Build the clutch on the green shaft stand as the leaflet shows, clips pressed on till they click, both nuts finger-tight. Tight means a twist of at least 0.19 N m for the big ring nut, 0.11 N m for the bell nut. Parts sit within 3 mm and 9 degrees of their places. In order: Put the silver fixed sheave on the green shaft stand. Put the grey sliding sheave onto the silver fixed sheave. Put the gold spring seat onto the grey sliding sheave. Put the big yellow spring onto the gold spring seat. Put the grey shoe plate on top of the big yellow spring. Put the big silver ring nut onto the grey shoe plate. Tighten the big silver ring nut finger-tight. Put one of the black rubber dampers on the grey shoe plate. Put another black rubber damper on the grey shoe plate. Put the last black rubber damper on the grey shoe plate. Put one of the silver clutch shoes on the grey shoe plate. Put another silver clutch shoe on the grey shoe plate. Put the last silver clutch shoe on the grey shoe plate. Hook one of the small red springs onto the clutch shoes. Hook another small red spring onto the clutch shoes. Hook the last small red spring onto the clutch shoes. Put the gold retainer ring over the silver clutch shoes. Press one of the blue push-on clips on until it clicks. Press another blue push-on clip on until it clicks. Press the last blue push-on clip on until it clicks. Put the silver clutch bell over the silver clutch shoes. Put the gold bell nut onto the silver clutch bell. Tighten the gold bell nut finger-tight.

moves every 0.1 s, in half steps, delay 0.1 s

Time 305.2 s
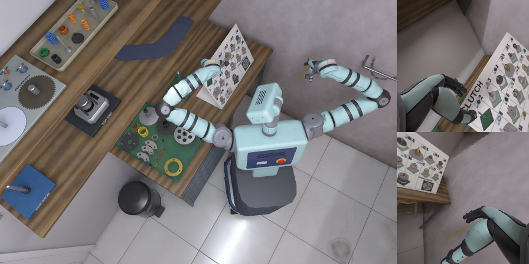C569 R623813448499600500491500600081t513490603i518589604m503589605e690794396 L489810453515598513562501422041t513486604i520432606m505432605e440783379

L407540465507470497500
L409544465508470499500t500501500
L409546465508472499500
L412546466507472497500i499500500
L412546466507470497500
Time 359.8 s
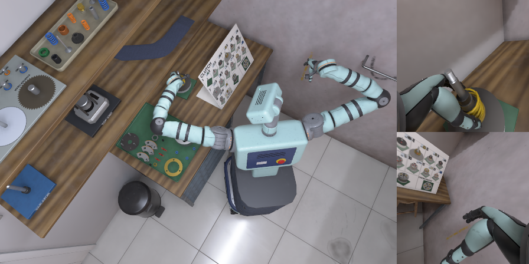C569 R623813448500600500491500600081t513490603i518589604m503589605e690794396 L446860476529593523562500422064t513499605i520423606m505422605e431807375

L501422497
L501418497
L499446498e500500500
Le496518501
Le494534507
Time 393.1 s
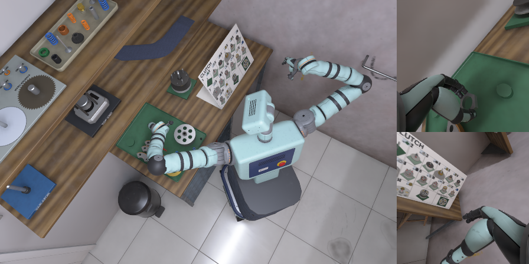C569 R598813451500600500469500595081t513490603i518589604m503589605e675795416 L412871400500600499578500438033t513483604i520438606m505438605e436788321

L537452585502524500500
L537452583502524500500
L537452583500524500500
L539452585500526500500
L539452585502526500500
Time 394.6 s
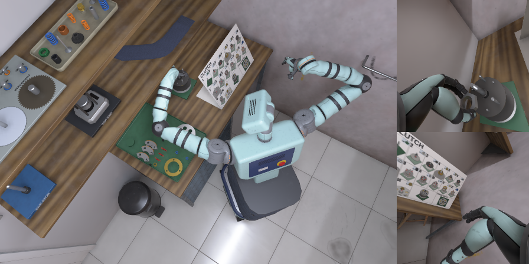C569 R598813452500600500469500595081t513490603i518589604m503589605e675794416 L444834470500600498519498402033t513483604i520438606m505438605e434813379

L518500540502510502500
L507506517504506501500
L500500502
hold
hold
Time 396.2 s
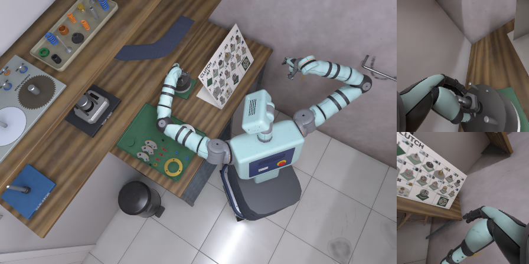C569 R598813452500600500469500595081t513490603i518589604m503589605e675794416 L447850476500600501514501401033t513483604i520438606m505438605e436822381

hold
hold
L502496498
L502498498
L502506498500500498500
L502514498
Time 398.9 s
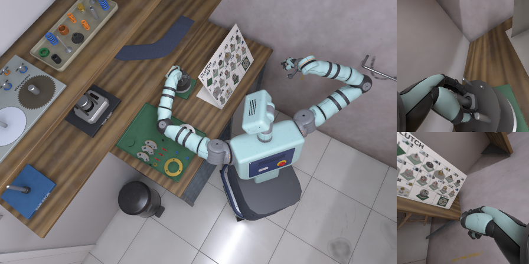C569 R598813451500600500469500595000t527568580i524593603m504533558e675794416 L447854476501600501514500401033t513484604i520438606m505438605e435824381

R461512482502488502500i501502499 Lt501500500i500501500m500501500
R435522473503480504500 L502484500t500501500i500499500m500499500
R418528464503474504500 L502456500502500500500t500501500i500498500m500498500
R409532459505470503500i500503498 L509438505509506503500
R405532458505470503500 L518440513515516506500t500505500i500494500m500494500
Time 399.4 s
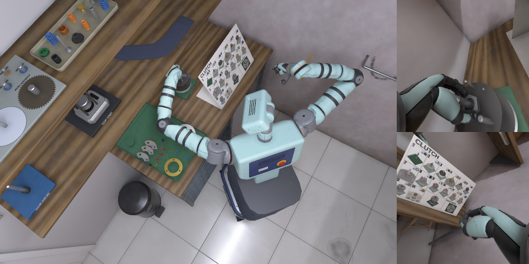C569 R582819446498600502454497589000t528565579i524590604m504534554e663799433 L447848477501600502513502401036t513485604i520436606m505437605e436821382

R405532458503470506500 L523454521521524505500t500510500i500490500m500489500
R405532458503470506500e399538570 L526472522523526507500t500515500i500485500m500485500
R405532458503470506500e394546563 L526484522523526507500t500517500i500483500m500483500
R405532460503470506500 L528486524525526506500t500517499i500485499m500484500
R405534460503470506500 L526494522523524507500i500491498
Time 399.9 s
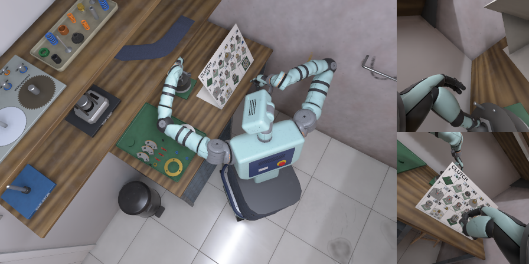C569 R555829436494600504431493572000t528565580i524590604m504534554e635807451 L453840484498598522490522403072t513502605i520417606m506418605e436824383

R405534458503468506500 L521512515519518505500
R407532458505470505500e396568518 L513518508512512502500
R405532462505474507500 L507508503
R403530464505478509500
R404528468510486513500
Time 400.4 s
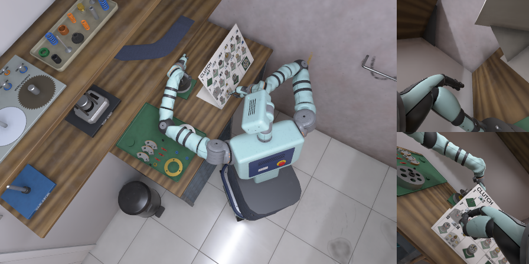C569 R528838426489599506415487551000t528565580i524590604m504534554e606821455 L457842487499594533478532408081t513510603i520415605m506411605e437828382

R401524473515498518500e406558478
R400520479515508522500
R403516485518518526500
R410510492520526527500
R417510499521532529500
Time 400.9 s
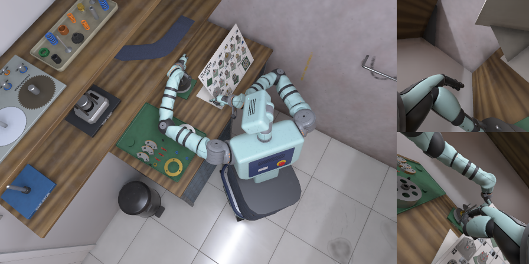C569 R500844421474594522421466552000t528565580i524590604m504534554e581830448 L457842487499594533478532408081t513510603i520415605m506411605e437828382

R418514506519534530500
R418524521516534526500
R419538537513532518500
R427550552508526511500e460502466
R441558564501518506500e474494478
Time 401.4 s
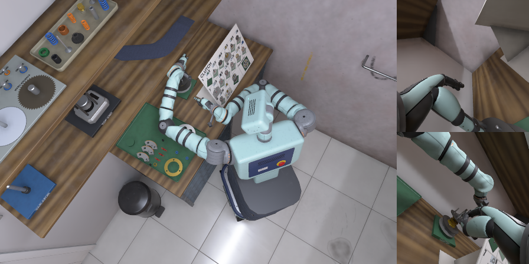C569 R477852428467584544448445565000t528565580i524590604m504534554e564834435 L457842487499594533478532408081t513510603i520415605m506411605e437828382

R452562570496514501500e479492483
R456564571493512497500e475474482
R464560566495508497500e473466480
R476552554498506498500e479482481
R486548541e485506482
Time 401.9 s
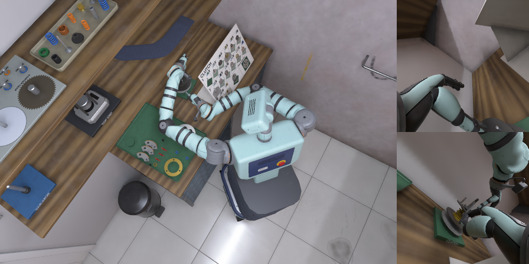C569 R464869445473585545455448572000t528565580i524590604m504534554e556829430 L457842487499594533478532408081t513510603i520415605m506411605e437828382

R491544534
R497532523498500502500
R502514512
hold
hold
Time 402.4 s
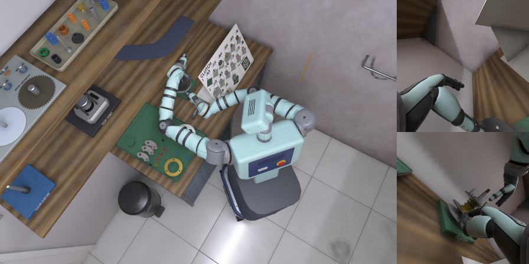C569 R461878451473586544456448573000t528565580i524590604m504534554e555832427 L457842487499594533478532408081t513510603i520415605m506411605e437828382

hold
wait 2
R506496499 L506496499
R508494499
hold
hold
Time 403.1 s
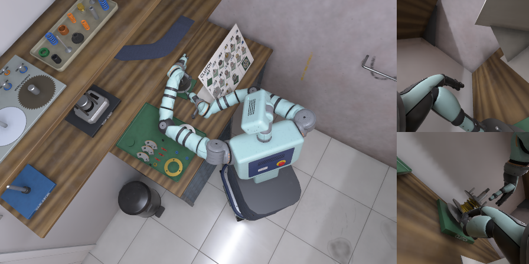C569 R462878451473586544456448573000t528565580i524590604m504534554e556832428 L457842487499594533478532408081t513510603i520415605m506411605e437828383

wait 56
R498504502 L502514498
R495510509 L502532498
R492514511 L502538498
R493512509500500500500 L502536498
R499504504 L504522497
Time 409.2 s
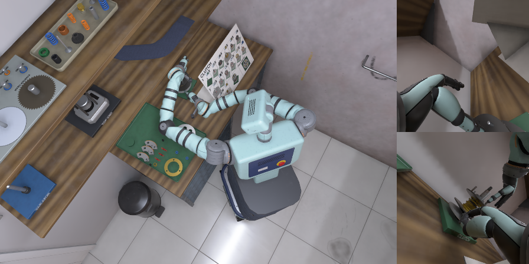C569 R460881453473586544456448573000t528565580i524590604m504534554e554834425 L457849487499594533478532408081t513510603i520415605m506411605e437832381

R502500500
R504500497i501503498
R504504497
R502506500i501503498
R502508500i500502498
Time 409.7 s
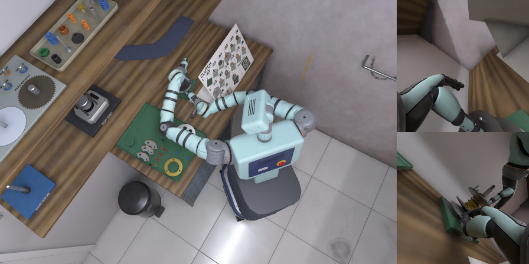C569 R460883454473586544456448573000t528565580i524591603m504534554e554835425 L457851487499594534478532408081t513510603i520415605m506411605e437833381

R504510499i501502498
R504510501i501501498
R502508502i501500498
Ri500498498
Ri500498498
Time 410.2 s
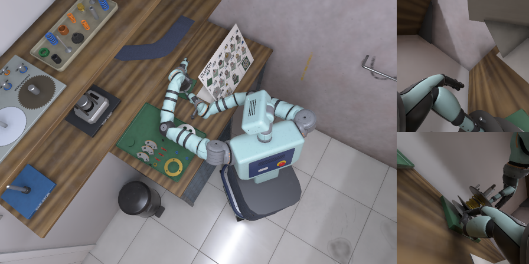C569 R460884453473585545456447573000t528565580i525597601m504534554e554836424 L457851487499594534478533408081t513510603i520415605m506411605e437833381

Ri500498498
Ri500497499
Ri500496501
Ri500495502
hold
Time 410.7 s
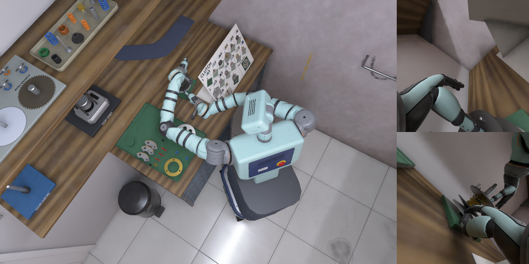C569 R460885454473585545456448573000t528565580i525596597m504534554e554836424 L457851487499594534478533408081t513510603i520415605m506411605e437833381

Ri499495503
Ri499494503
Ri499494504
Ri499493504
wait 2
Ri498493503
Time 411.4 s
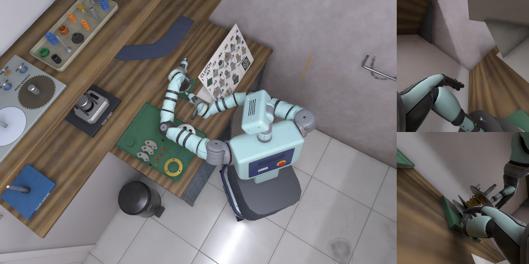C569 R460884454473585545456447573000t528565580i525596599m504534554e554836424 L457851487499594534478533408081t513510603i520415605m506411605e437833381

Ri498492504
L495496491504500499500
L478492477510500497500
Ri499491504 L467492469511502492500
Ri499490504 L462492473510502488500
Ri498489504 L462496488506500485500
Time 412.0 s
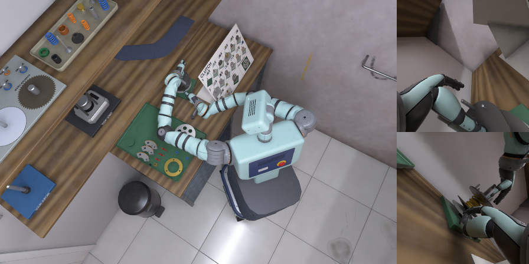C569 R460884453473585545456447573000t528565580i525596601m504534554e554836424 L451850482505591540480540411081t518511603i520415606m506411605e433834373

Ri498489504 L460498504500500484500t494500500
Ri498488504 L465500520494502487500t493498500
L477502532488502490500t492496501
Ri499487504 L492504538485500494500t494493502
L508504539484500502500t497492502
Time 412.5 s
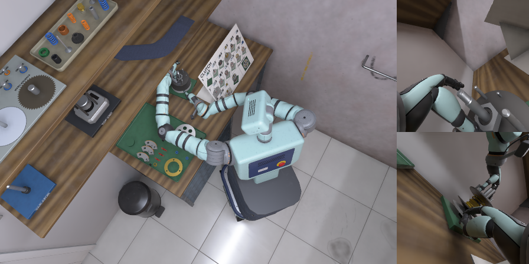C569 R460884453473585545456447573000t528565580i524595601m504534554e554836424 L443851487515593533484535408081t509515601i520415606m506410605e437833381

Ri499486505 L522502535485502508500t500492503
L534500527490500514500t503493503
Ri498486504 L540498512495500517500t506495502
L542496498500500516500t508498502
Ri498486504 L538494484508500515500t510502501e485496478
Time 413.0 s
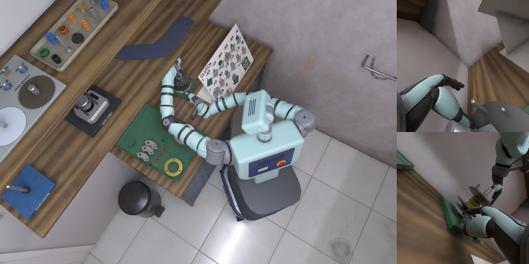C569 R460884454472585546456447572000t528565580i525594602m504534554e554836424 L451852492504596526479527406078t507503605i520415605m506410605e440830387

L528494469512500512500t509506499
Ri498486504 L514494461515500506500t507508498
L500492460516500498500t504511497
L484492464513500492500t500512497
Ri497485504 L472494474510500488500t496511497
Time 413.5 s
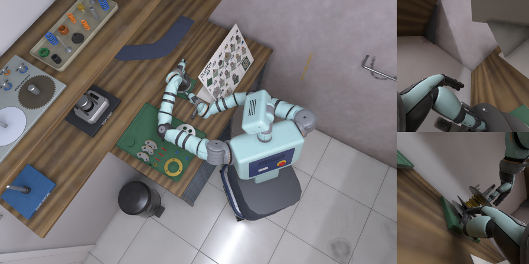C569 R460884454472585545456447572000t528565580i525594602m504534554e554836424 L453850484501592538478537410081t520506605i520414605m506410605e434831377

L464496487506502485500t494508497
L462500502498502484500t493505497
Ri498485504 L466500517492502485500t492501499
L476502530488502490500t491497501
Ri498484504 L492504538485500496500t493494503
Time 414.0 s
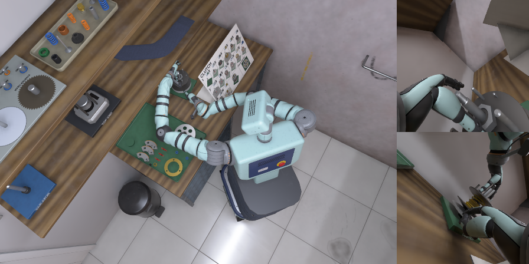C569 R460884454472585546456447572000t528565580i524593602m504534554e554836424 L444850485515592536483538409081t514519599i520414605m506410605e435832377

L506504540484500502500t495492503
L522502535487500508500t498491504
L534502525490500514500t502491503
L540500512494500517500t505492503
L542496498500500516500t508494503
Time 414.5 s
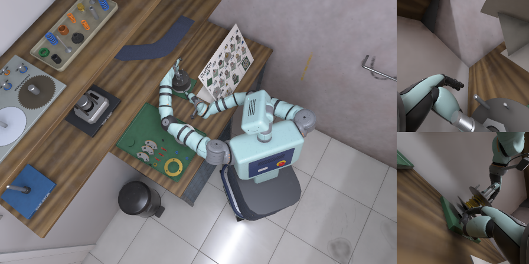C569 R460884454472585546456447572000t528565580i524593602m504534554e554836424 L449852492507596525480526406081t503508603i520414605m506410605e440829388

L540494482508498513500t511499502
Ri498484504 L530494469512498510500t511504500
L514494461515500506500t509507499
L498492460516500500500t505510497
L484492464513500494500t501512497
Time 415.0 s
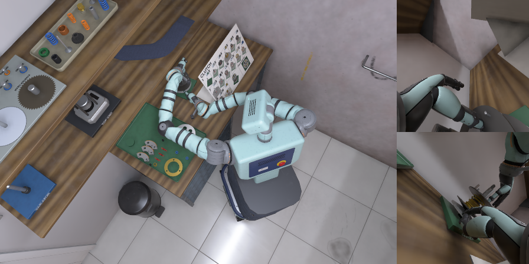C569 R460884454472585546456447572000t528565580i525593602m504534554e554836424 L454851485500593537478536409079t519504605i520414605m506410605e434830377

L471494472510502488500t497510497
L466496487506502485500t495508497
L462498502500502484500t493506498
L466502517492502485500t492503499
L474504530488500490500t491499500
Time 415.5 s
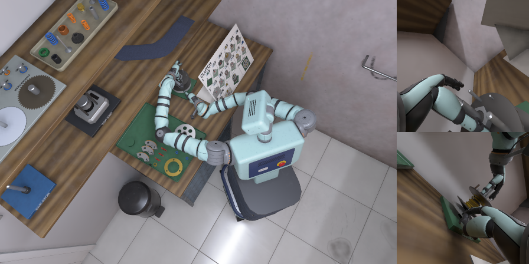C569 R460884454472585546456447572000t528565580i524593602m504534554e554836424 L445850483513592538483540410081t518519600i520413605m506410605e433832374

L490504538485500496500t491495502
L508504539484502502500t493491503
Ri498483503 L515502532486500504500t497489504
L511498517t501489504
Lt505491503
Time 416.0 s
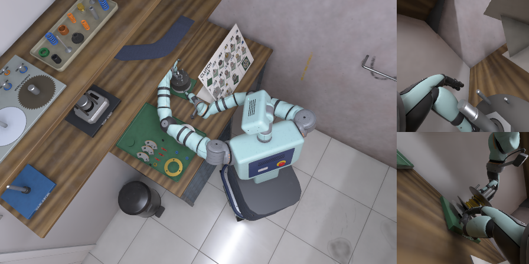C569 R460884454472585546456447572000t528565580i524592602m504534554e554836424 L445852491513595527483529406081t506511602i520413605m506410605e439829386

Ri498484504 Lt505494502
Lt506498501
Lt506500501
L504498501500500502500t507501500
Ri498483504 L517498505499500506500t508502500
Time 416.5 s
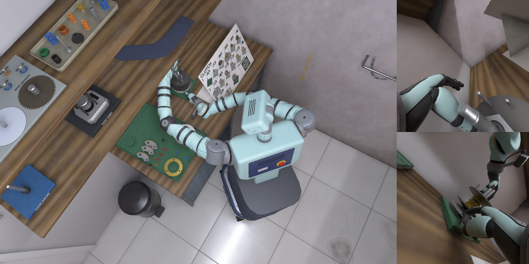C569 R460884454472585546456447572000t528565580i524592602m504534554e554836424 L445852491513595527482529406081t509507604i520413605m506410605e439829386

L534500509496500511500t508502500
Ri498482504 L541500504498500514500t510503500
L543498491502500516500t511506499
L535496474508498513500t510508498
Ri497482505 L521494464513498508500e473498458
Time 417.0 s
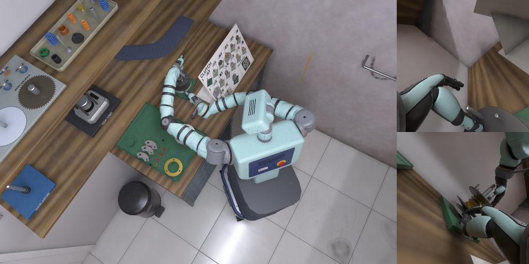C569 R460884454472585546456447572000t528565580i525592602m504534554e554836424 L454852490501596529479529407080t517504605i520412605m506410605e438828384

L506494461516500502500t503508498
Ri497483505 L494492460516502498500t500506498
Ri498483504 L479492469513502490500t495502500
Ri498484504 L469496480508500485500t494499500
L463498496502500484500
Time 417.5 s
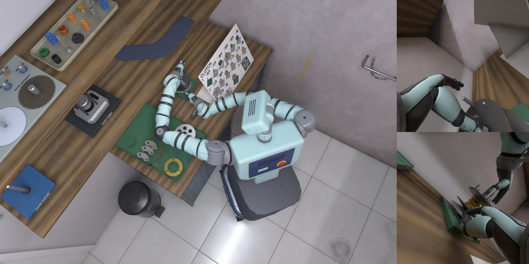C569 R460884454472585546456447572000t528565580i524592602m504534554e554836424 L450850482506591541481541411081t518513602i520412605m506410605e431829372

L463500510496502484500t494497501
Ri499485504 L469502525490502487500t493495501
L479504536487500492500t492494502
L498502539486500498500t494491502
Ri499485503 L514502538484500504500
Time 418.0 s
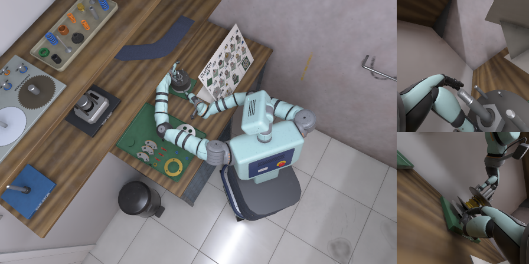C569 R460884454472585546456447572000t528565580i524592602m504534554e554836424 L443851488515594532484534407081t508514602i520412605m506410605e436829381

L527502532487500510500t501492502
L536502523492500515500t504494502
L539498506496500517500t506496502
L543496491502500516500t507499501
L535494476510500513500t509502500
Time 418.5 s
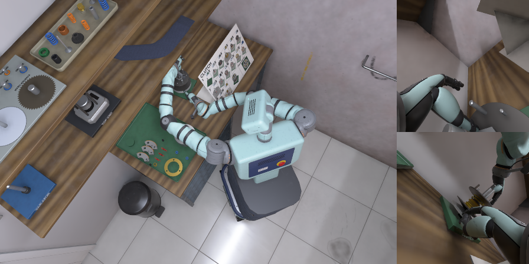C569 R460884454472584546456447572000t528565580i525592602m504534554e554836424 L452852492503596527479527406078t507502604i520412605m506410605e439826386

L523494466514500510500t508505499
L508494460515500504500t506507498
L494494460516500496500t503510497
Ri497485504 L479494467513502490500t500509498
L466494479508502487500t499505499
